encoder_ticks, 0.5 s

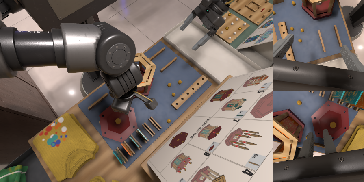R joints 117 12 -119 98 -64 22 143, 532 -115 203, 1 0 -100, 53 -85 0, 22. L joints 108 51 -107 102 -62 37 31, 493 251 230, -15 -54 -83, -89 45 -13, 110. Torso joints 726. Base. Camera 666 -186 703, -28 23 -93, 67 74 -1
3375,2184,692,3161,1324,2302,3670,22,3279,2627,835,3213,1344,2473,2403,110,726,0,0,2048

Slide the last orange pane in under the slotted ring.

3360,2260,666,3083,1289,2314,3747,22,3279,2627,835,3213,1344,2473,2402,110,727,0,0,2048
